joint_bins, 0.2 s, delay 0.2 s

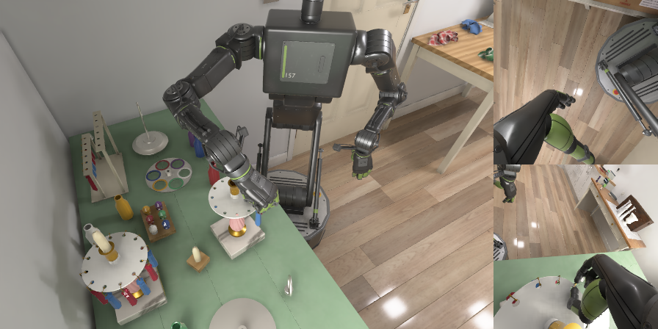R joints 76 30 -69 74 94 -76 -42, 556 -103 965, 1 -10 -99, 16 98 -10, 3, tips 18 34 106, 19 58 108, 7 45 63, -10 42 56, -22 42 51. L joints -32 31 -13 127 16 -103 33, 85 268 698, -78 7 -62, -62 -19 76, 96, tips 15 12 123, 21 -106 124, 4 -106 125, -13 -107 122, -28 -104 102. Torso joints 424. Base. Camera 1026 -65 1630, -68 -10 -73, -13 99 -1

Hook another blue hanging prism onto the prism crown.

128 128 128 128 128 128 128 28 127 124 129 127 133 128 128 128 129 128 128 128 128 128 128 128 128 128 128 128 128 128 255 128 128 128 128 128 128 128 128 128 128 128 128 128 128 128 128 128 128 128
